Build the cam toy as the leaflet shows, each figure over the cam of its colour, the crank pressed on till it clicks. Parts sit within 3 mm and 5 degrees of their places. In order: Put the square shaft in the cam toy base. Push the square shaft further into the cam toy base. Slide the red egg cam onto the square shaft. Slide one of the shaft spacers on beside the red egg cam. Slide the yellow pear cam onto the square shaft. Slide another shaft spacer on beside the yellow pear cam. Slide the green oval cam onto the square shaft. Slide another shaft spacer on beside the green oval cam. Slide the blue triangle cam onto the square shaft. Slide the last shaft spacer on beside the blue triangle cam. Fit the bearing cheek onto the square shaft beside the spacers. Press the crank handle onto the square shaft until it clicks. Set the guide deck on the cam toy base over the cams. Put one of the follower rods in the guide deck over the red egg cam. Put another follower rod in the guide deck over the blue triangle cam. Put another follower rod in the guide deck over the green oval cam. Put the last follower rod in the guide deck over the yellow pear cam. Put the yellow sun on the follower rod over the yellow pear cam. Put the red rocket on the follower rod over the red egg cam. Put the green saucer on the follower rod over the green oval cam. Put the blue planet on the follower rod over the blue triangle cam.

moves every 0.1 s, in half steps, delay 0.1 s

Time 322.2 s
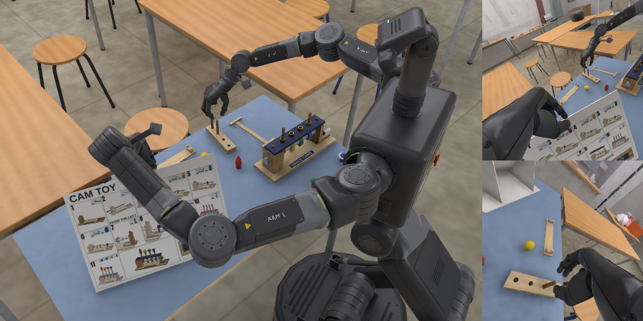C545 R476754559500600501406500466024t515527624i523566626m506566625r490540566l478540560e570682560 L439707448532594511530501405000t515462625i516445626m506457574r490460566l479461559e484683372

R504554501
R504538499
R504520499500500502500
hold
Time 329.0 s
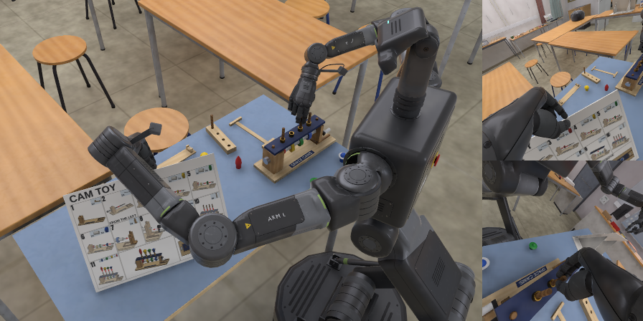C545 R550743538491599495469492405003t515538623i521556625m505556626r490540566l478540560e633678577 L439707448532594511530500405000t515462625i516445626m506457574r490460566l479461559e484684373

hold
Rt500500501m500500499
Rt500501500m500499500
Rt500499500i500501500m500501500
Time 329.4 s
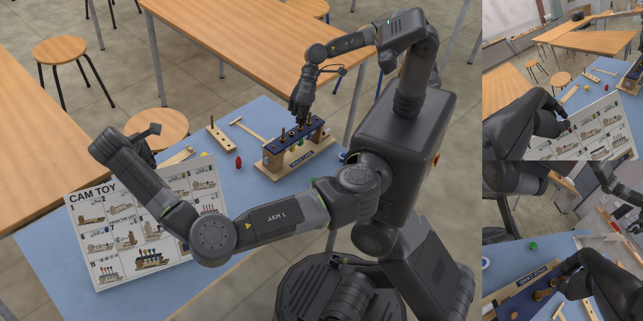C545 R551743538490599495469492405004t515537624i521556625m505556626r490540566l478540560e633678576 L439707448532594511530500405000t515462625i516445626m506457574r490460566l479461559e484684373

R502492500t500499499i500502500m500502500
R501464498t500498500i500503500m500503500e504484499
R495438497500502500500t500497500i500503500m500503500e504474499
R463450501500516500500t500492500i500508500m500509499
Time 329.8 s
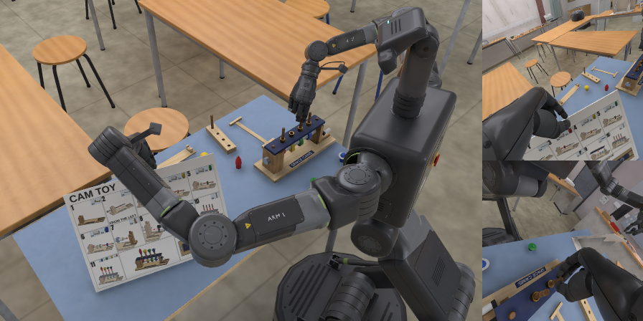C545 R550739538490599495469492405007t515536624i521559625m505559626r490540566l478540560e633677576 L439707448532594511530500405000t515462625i516445626m506457574r490460566l479461559e484684373

R427480504500528498500i501507500m501508499
R405498507499534496500t500494500i502505500
R402502510499536496500
R407504515501536496500m501500500
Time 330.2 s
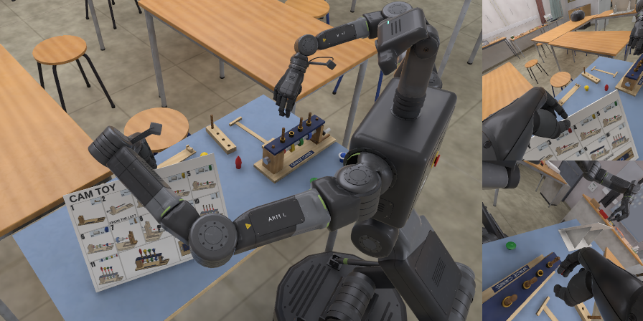C545 R535735539492600496451493413023t514528624i523566625m505567625r490540566l478540560e624673577 L439707448532594511530500405000t515462625i516445626m506457574r490460566l479461559e484684373

R410506519501536498500
R413510524500536498500
R414516528500538498500
R416524534501538498500
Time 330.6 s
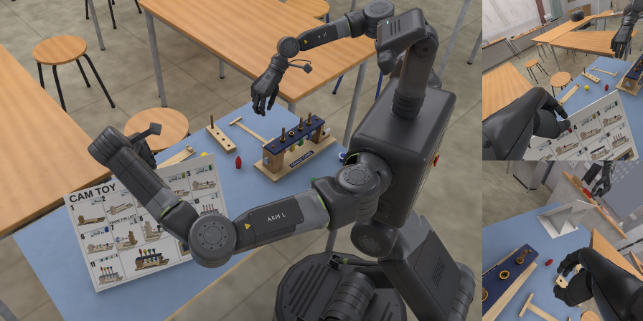C545 R516737544494600498430494428024t514528624i523566625m506567625r490540566l478540560e610671576 L439707448532594511530501405000t515462625i516445626m506457574r490460566l479461559e484684373

R418528535502536500500
R421530540500536500500
R422532544500536498500
R422532544501536498500
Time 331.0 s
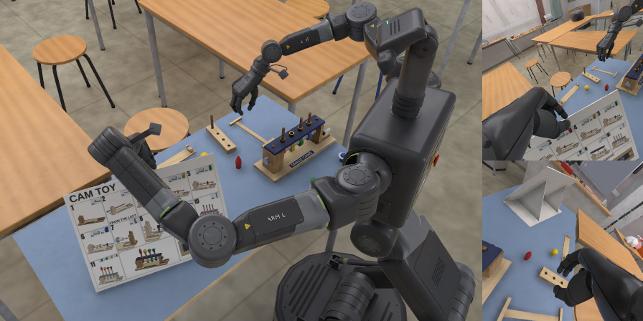C545 R499742551496600499414496449024t514528624i523566625m506567625r490540566l478540560e596671573 L439707448532594511530500405000t515462625i516445626m506457574r490460566l479461559e484684372

R421534540501536498500
R422534542501538498500
R422536544501538498500
R421532547501536498500
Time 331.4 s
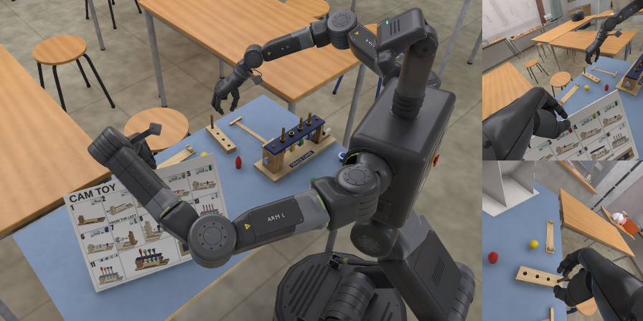C545 R483750560499600500404499473024t514528624i523566625m506567625r490540566l478540560e581675566 L439707448532594511530500405000t515462625i516445626m506457574r490460566l479461559e484684372

R427530545501534498500
R453518528502522500500
hold
hold
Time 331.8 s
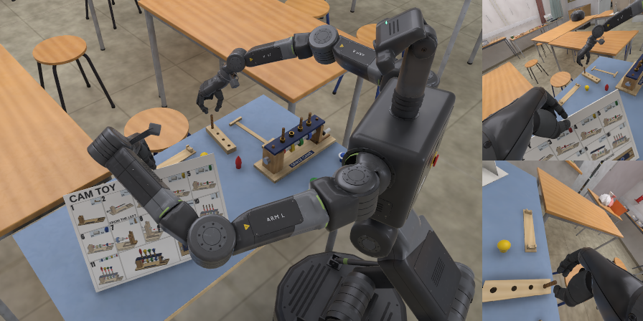C545 R470755567500600500400500491024t514528624i523566625m506567625r490540566l478540560e566682556 L439707448532594511530500405000t515462625i516445626m506457574r490460566l479461559e484684372

hold
hold
R502500501
R502504501
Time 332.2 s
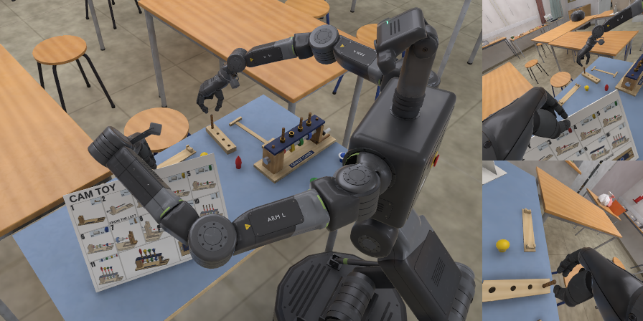C545 R470755567500600501400500492024t514528624i523566625m506567625r490540566l478540560e566682556 L439707448532594511530501405000t515462625i516445626m506457574r490460566l479461559e484684372

R502524500
R502544500
R504546499
R502534501
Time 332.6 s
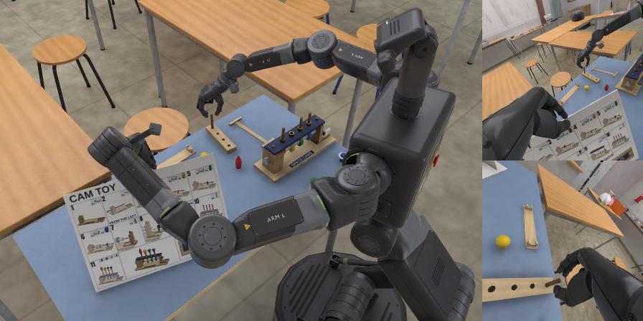C545 R470761567500600501400500491024t514528624i523566625m506567625r490540566l478540560e565686555 L439707448532594511530501405000t515462625i516445626m506457574r490460566l479461559e484684372

R502516501
R504504499
R504498499
hold
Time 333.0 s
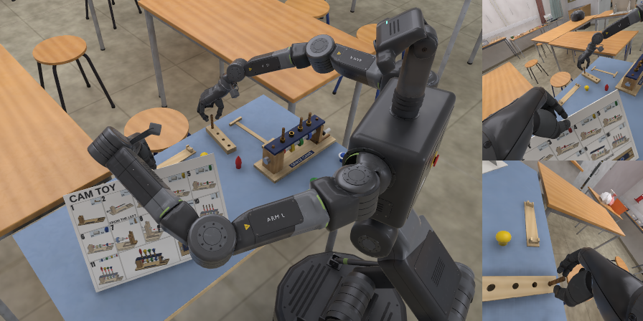C545 R470765567500600501400500492024t514528624i523566625m506567625r490540566l478540560e564689554 L439707448532594511530501405000t515462625i516445626m506457574r490460566l479461559e484684372

hold
Rt501510501i498494500m497494501
hold
Ri499494500m498493500
Ri499494500m500493499
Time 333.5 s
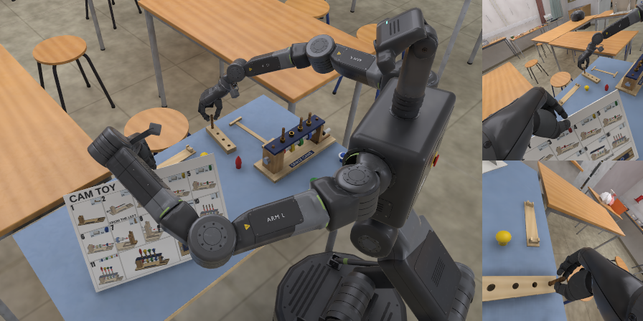C545 R470765567500600501400500492010t515536625i522561625m504561626r490540566l478540560e564689554 L439707448532594511530501405000t515462625i516445626m506457574r490460566l479461559e484684372

Ri499494500
Ri500497500
hold
Rt500502499i500499500
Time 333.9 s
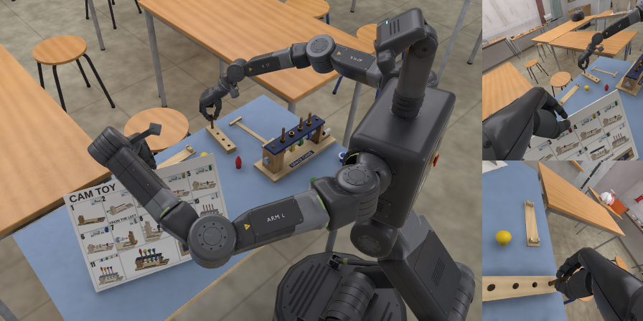C545 R470765567500600501400500492004t515537625i521556626m504556625r490540566l478540560e564689554 L439707448532594511530501405000t515462625i516445626m506457574r490460566l479461559e484684372

Rt500503498i500498499
Rt500504498m501499500
hold
Rt499504499i499499500
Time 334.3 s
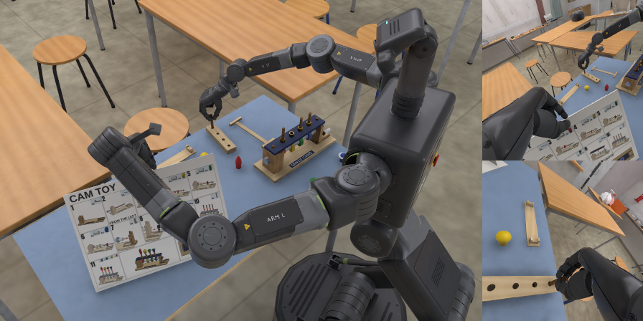C545 R470765567500600501400500492003t516538624i521555625m504556626r490540566l478540560e564689554 L439707448532594511530501405000t515462625i516445626m506457574r490460566l479461559e484684372

Rm500498498
R504488499t498503500
R504474499t499502500m499497498
R502460501
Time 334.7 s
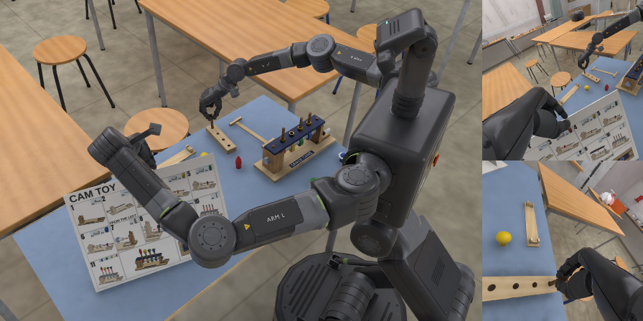C545 R470764567500600501400500492003t515538624i521556626m504556625r490540566l478540560e565689554 L439707448532594511530501405000t515462625i516445626m506457574r490460566l479461559e484684372

R502456500
R504466499t499500500i501500500m501500501
hold
Rm502500501
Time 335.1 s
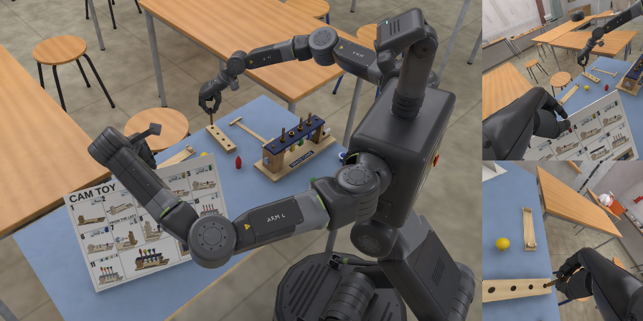C545 R470756567500600501400500492003t514538625i521556626m504556626r490540566l478540560e566683556 L439707448532594511530501405000t515462625i516445626m506457574r490460566l479461559e484684372

R502498500t500501499m502498500
Rt500502499i500499499m501497499
R507494496500498500500m499496498
R536480481500486500500
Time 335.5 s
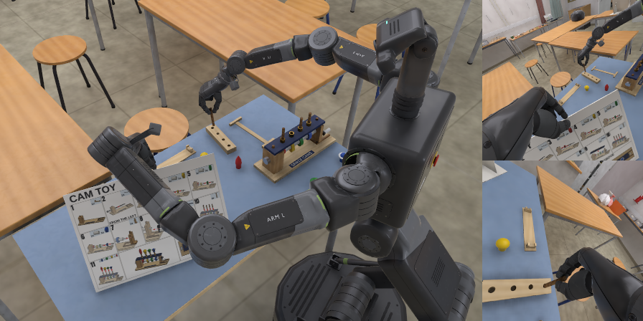C545 R470757567500600501400500491004t514537624i522555625m506556626r490540566l478540560e566683556 L439707448532594511530500405000t515462625i516445626m506457574r490460566l479461559e484684372

R568466466500472502500
R585458462499462502500
R587458462499460502500
R587458460499460502500
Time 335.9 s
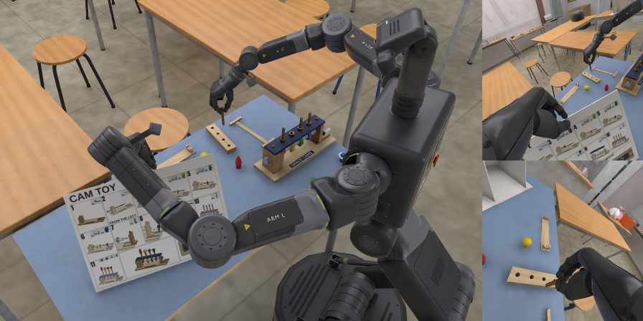C545 R483750560499600501404499472003t514537624i522555625m504555626r490540566l478540560e577676564 L439707448532594511530501405000t515462625i516445626m506457574r490460566l479461559e484684372

R586458458500460502500
R586456456500460502500
R586458456498460500500
R586460458498460500500e560486518
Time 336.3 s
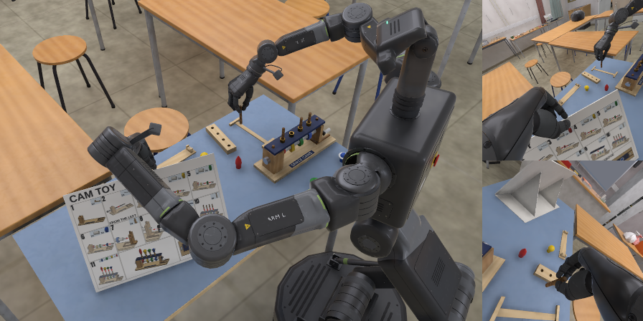C545 R500742552496600501416498446003t514537624i522555625m504555626r490540566l478540560e592671572 L439707448532594511530501405000t515462625i516445626m506457574r490460566l479461559e484684372

R587460460498462500500
R587458460500462500500
R584458458500460500500
R582458459499460502500
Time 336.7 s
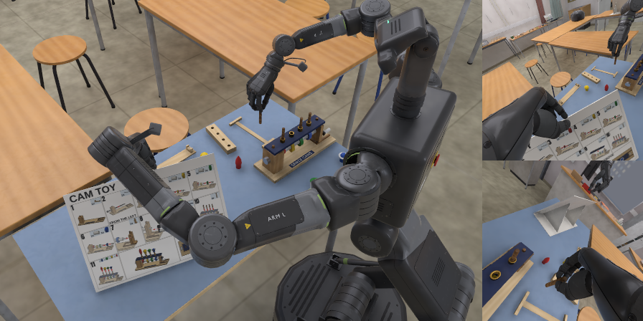C545 R517734543496600500434497425003t514537624i522555625m504555626r490540566l478540560e606668575 L439707448532594511530500405000t515462625i516445626m506457574r490460566l479461559e484684372

R584460458499460502500
R584460456500460500500
R582464457500462500500
R566484467500470500500
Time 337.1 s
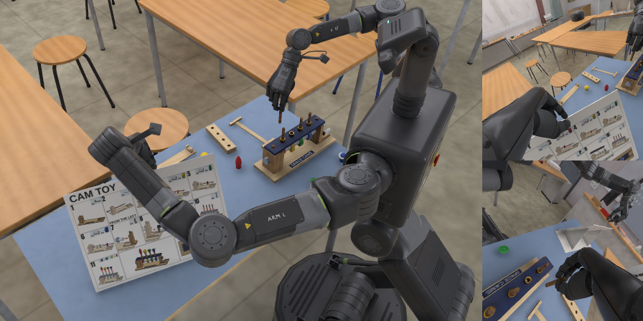C545 R534726534494600499457497410003t514537624i522555625m504555626r490540566l478540560e617668576 L439707448532594511530500405000t515462625i516445626m506457574r490460566l479461559e484684372

R546506478498480500500
R524510490498488499500
hold
hold
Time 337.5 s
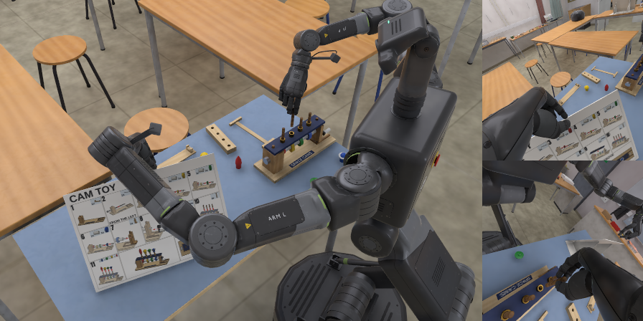C545 R542726530494600498469496405003t514537624i522555625m504555626r490540566l478540560e622669577 L439707448532594511530500405000t515462625i516445626m506457574r490460566l479461559e484684373

hold
hold
R506516500
R509534504
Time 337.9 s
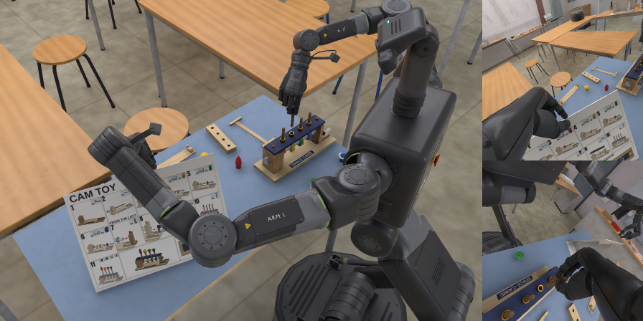C545 R541726530494600498469496405003t514537624i522555625m504555626r490540566l478540560e622669577 L439707448532594511530501405000t515462625i516445626m506457574r490460566l479461559e484684373

R507536504502500500500
R505528503
R502524501
R502526500
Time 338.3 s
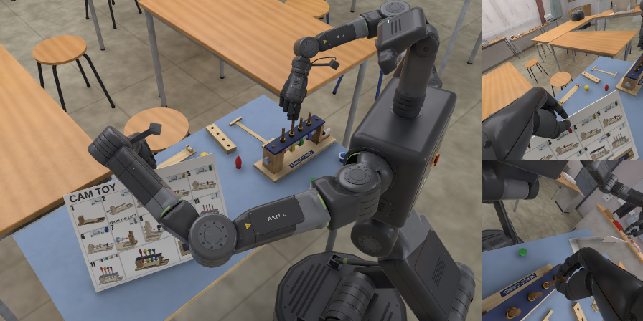C545 R543734531495600498469497405003t514537624i522555625m504555626r490540566l478540560e622672577 L439707448532594511530500405000t515462625i516445626m506457574r490460566l479461559e484684373

R502534500
R502542500
R504538499e492508500
R504528499
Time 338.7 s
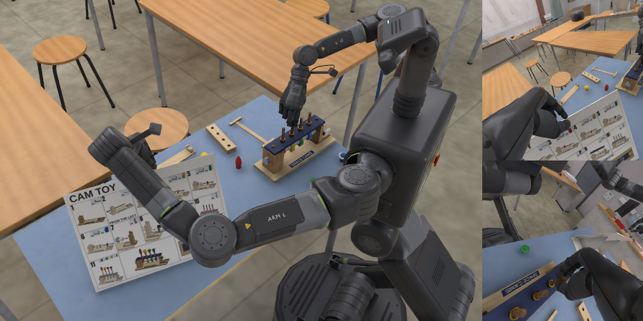C545 R542741531495600498469497405003t514537624i522555625m504555625r490540566l478540560e621674577 L439707448532594511530500405000t515462625i516445626m506457574r490460566l479461559e484684373

R502514500
hold
hold
hold
Rt500501500m500501500 L503492495495484497500t499505500i499495500
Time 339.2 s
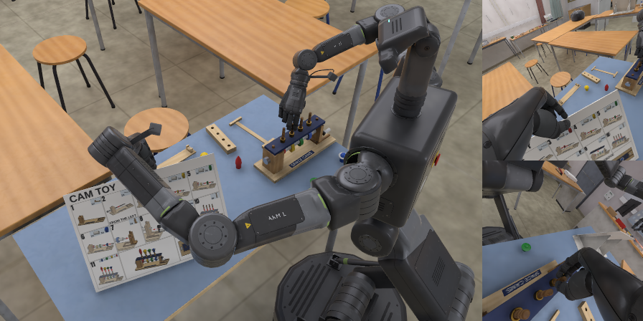C545 R542744531495600498469497405003t514537624i522555625m504555625r490540566l478540560e620675577 L439707448532594511530500405000t515462625i516445626m506457574r490460566l479461559e484683372

Rt499500500m500499500 L501488489493468496500t500511500i499489500
Rt500499500i500501500m500501500 L499484486493462496500t500515500i499485500
R504492499t500498500i500502500m500501500 L499486488493462496500t500517500i499483500
R502464500t500497500i500503500m500503500 L500486490493462496500
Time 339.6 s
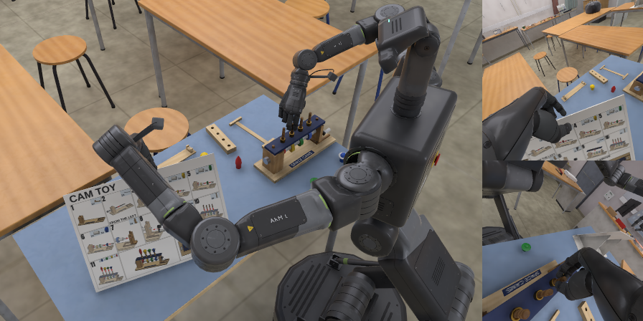C545 R543744531495600498469497405004t514536625i522556625m504556626r490540566l478540560e620675577 L439705446532594513547496412011t515472625i515435626m506457574r490460566l479461559e486682369

R500436506500502500500t500497500i500504500m500503500 L501486489492462494500
R489430532498512499500t501492500i500509501m500509500 L501484487495462495500
R480444561497522497500i501507501m501508500 L501484487493462496500
R474450579497528495500m502506500 L501484489492462494500
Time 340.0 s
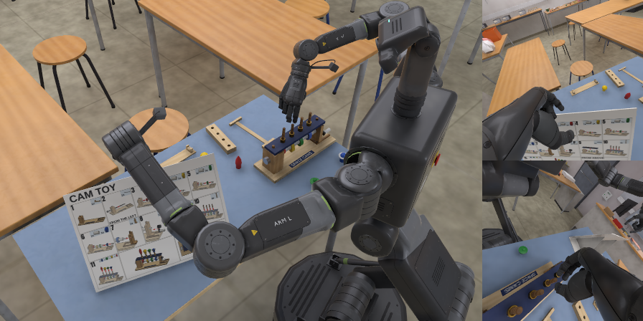C545 R542734533495600498466496406013t514532625i522561625m504560626r490540566l478540560e622672577 L439703444532593517569490428028t515483625i515423626m506457574r490460566l479461559e488680364

R473452581499530494500i502502500 L501484489492462494500
R473452581499528494500 L500484490493462496500
R472450579499528494500 L500484490493464496500
R475452581499528494500 L500488494495478497500
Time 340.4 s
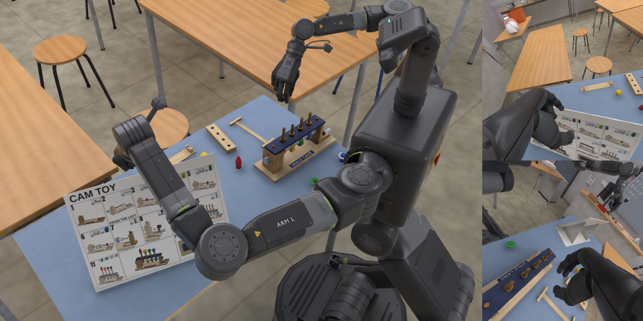C545 R536724550498600497448496415024t515527624i523566626m506566626r490540566l478540560e623669577 L439700442530593520585483450028t515484625i515423626m506457574r490460566l479461559e489678362

R477452582499530494500 L503494497498492499500
R478452584499530494500e483478496
R475452582499528494500e474474494
R473450583499528494500 Le503494495
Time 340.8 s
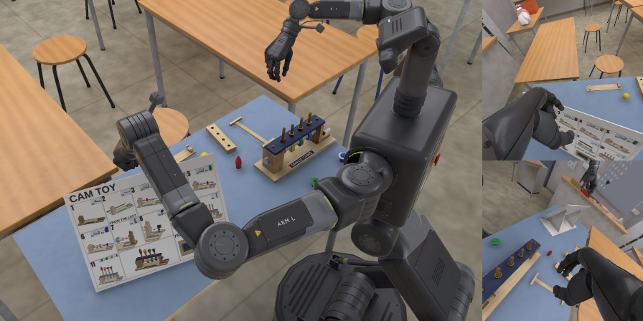C545 R531715567502600495431497428024t515527624i524566626m506566626r490540566l478540560e620666576 L439699442530593521589481460028t515484625i515423626m506457574r490460566l479461559e489678362

R476454576499526494500
R485468549500518498500 L501496498
hold
R502496501
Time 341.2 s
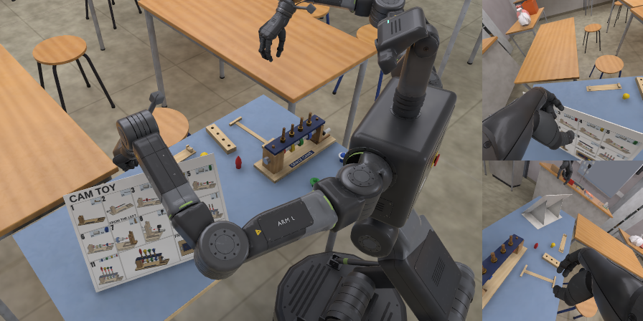C545 R526706582504600492419499441024t515527624i524566626m506566626r490540566l478540560e614662575 L439698442530593521589481459028t515484625i515423626m506457574r490460566l479461559e489677362

hold
hold
B497498498
B488492493
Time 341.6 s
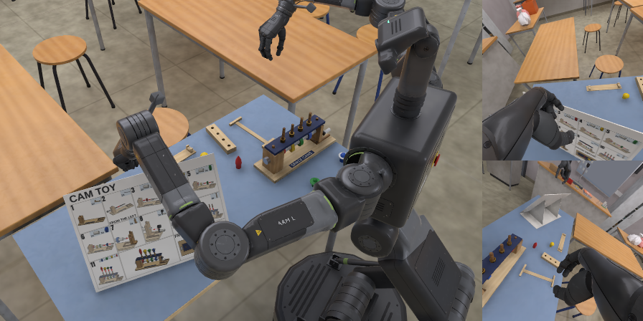C545 R526706582504600493419499441024t515527624i524566626m506566626r490540566l478540560e614662575 L439698442530593521589481459028t515484625i515423626m506457574r490460566l479461559e489677362

R506498499 B475485487
B463478482
B455474477
R510496500500500500500 B452472475
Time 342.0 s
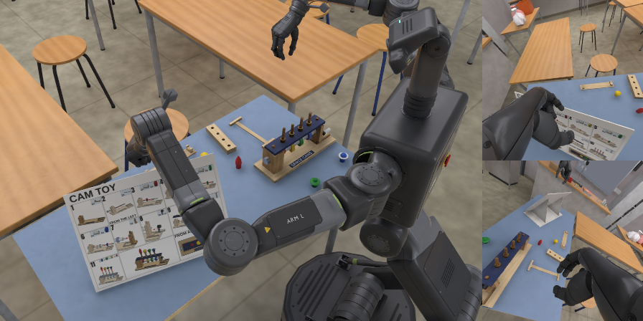C545 R542706584504600493417499444024t515527624i524566626m506566626r490540566l478540560e631662574 L449699447531593520588480456029t515484625i515423626m506457574r490460566l479461559e498677365

B453472475
B458475478
B467480483
B479487489
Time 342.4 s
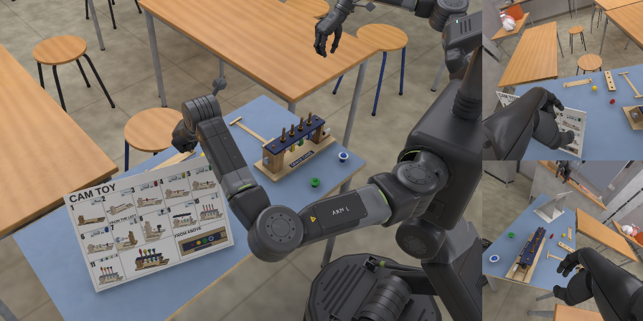C545 R578706587503600492413499451024t515527624i524566626m506566626r490540566l478540560e663662570 L475698457532593518584481450029t515484625i515423626m506457574r490460566l479461559e516677372

B491494494
B498491493
B499478485
B497464476
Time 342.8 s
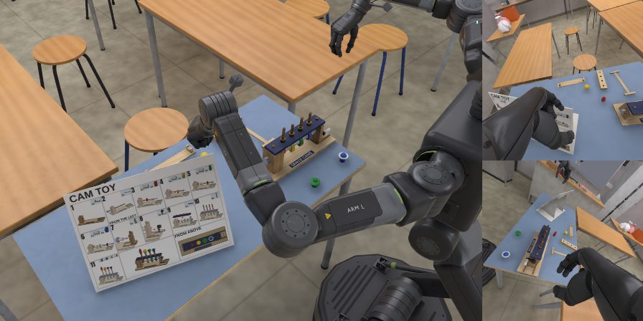C545 R588706587503600493412500453024t515527624i524566626m506566626r490540566l478540560e674662569 L482699460532593517583481448029t515484625i515423626m506457574r490460566l479461559e521677375

B496455469
B495453468
B495458472
B497470480
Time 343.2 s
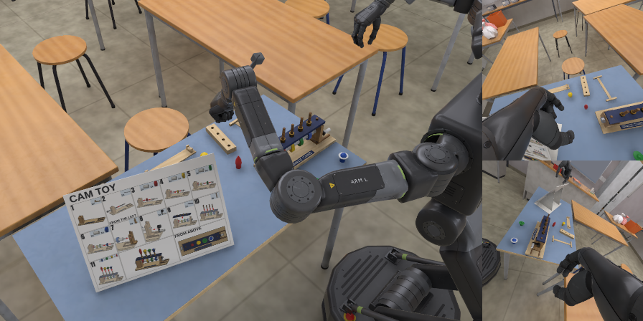C545 R616706605502600492408499461024t515527624i524566626m506566626r490540566l478540560e699662578 L499698488533593514578481440029t515484625i515423626m506457574r490460566l479461559e529676398

B499486491
hold
hold
hold
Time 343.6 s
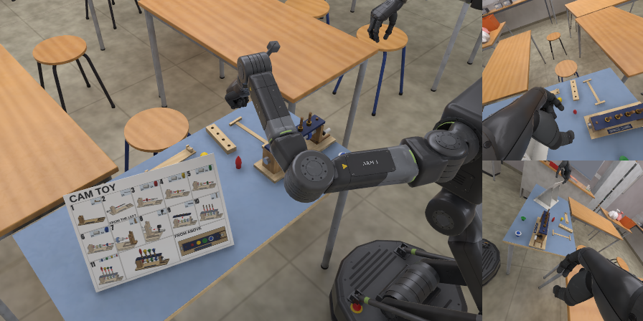C545 R626706611502600492407499464024t515527624i524566626m506566626r490540566l478540560e709662581 L505699498534593513576481438029t515484625i515423626m506457574r490460566l479461559e534677407

hold
hold
hold
hold
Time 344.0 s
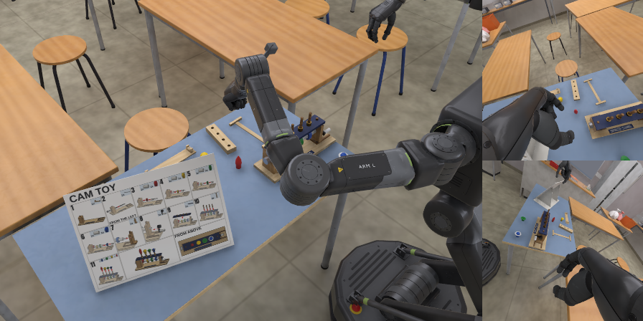C545 R626706611502600492407499464024t515527624i524566626m506566626r490540566l478540560e709662581 L505698497534593513576481438029t515484625i515423626m506457574r490460566l479461559e533677407

hold
hold
hold
L484532510505488503500
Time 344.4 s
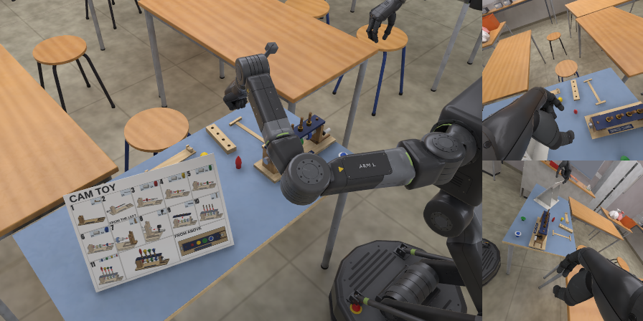C545 R626706610503600492407500464024t515527624i524566626m506566626r490540566l478540560e709662581 L505699497534593513576481438029t515484625i515423626m506457574r490460566l479461559e533677407

L464568519511474503500
L452586524513468503500
L452582524513468503500
L455582526514468505500
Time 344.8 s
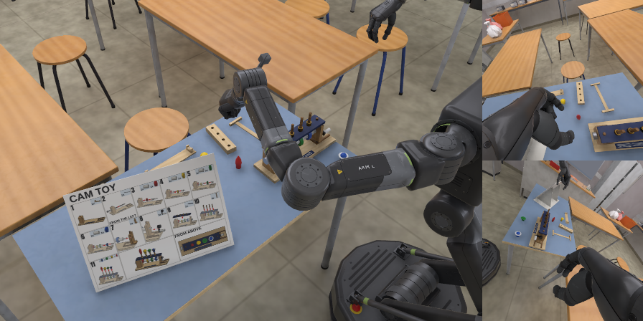C545 R626706611502600492407499464024t515527624i524566626m506566626r490540566l478540560e709662581 L499710501530593523584485448029t515484625i515423626m506457574r490460566l479461559e534681407

L455580526514468505500
L455580526514468505500
L453582526514468505500e498528523
L453584528516468506500e497530530
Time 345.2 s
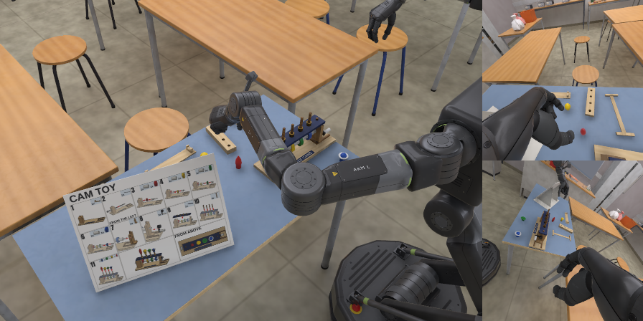C545 R626706611502600492407499464024t515527624i524566626m506566626r490540566l478540560e709662581 L489727507521590537594491467029t515484625i515423626m506457574r490460566l479461559e533687409

L453584528516468506500
L455586528514468505500
L456584530514466505500
L458582531514466505500
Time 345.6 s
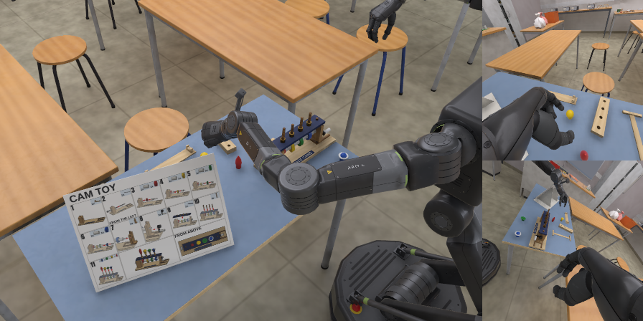C545 R626706611503600492407499464024t515527624i524566626m506566626r490540566l478540560e709662581 L479745514509587549599496488029t515484625i515423626m506457574r490460566l479461559e533695416

L458582531514466505500
L454582532514468505500
L454574532514470505500
L472546519509480504500e515528560
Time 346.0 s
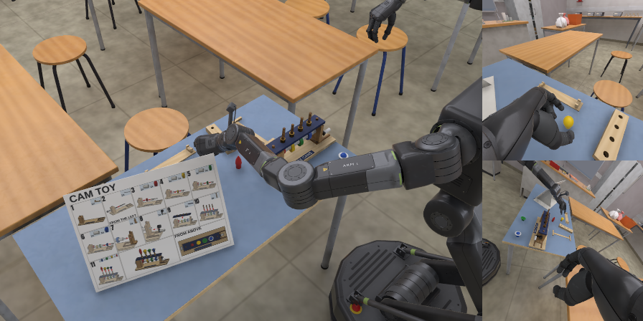C545 R626706611502600492407499464024t515527624i524566626m506566626r490540566l478540560e709662581 L469763521495582558599499511029t515484625i515423626m506457574r490460566l479461559e535706430

L489516507503490503500e506508525
hold
hold
hold
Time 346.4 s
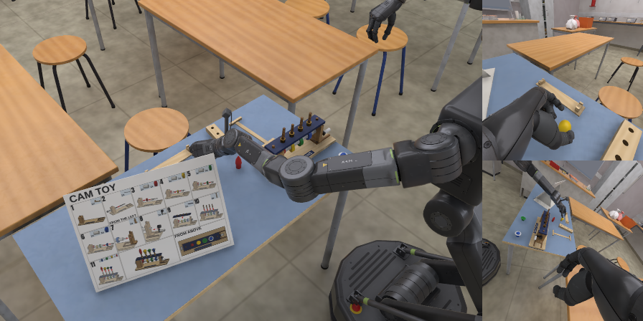C545 R626706611503600492407499464024t515527624i524566626m506566626r490540566l478540560e709662581 L465769524488579560598500520029t515484625i515423626m506457574r490460566l479461559e537710437

hold
L503530497
L507560494
L507568496
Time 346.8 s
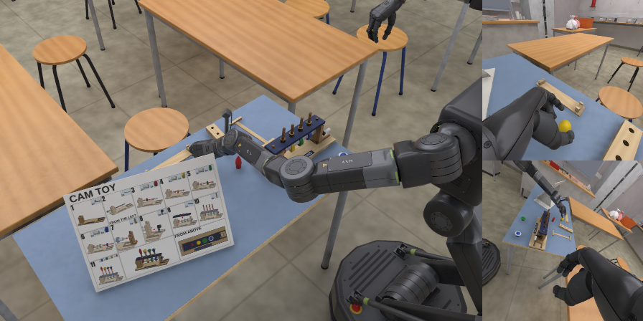C545 R626706611502600492407499464024t515527624i524566626m506566626r490540566l478540560e709662581 L465771524488579560598500520029t515484625i515423626m506457574r490460566l479461559e537710438

L503550497
L502526500
hold
hold
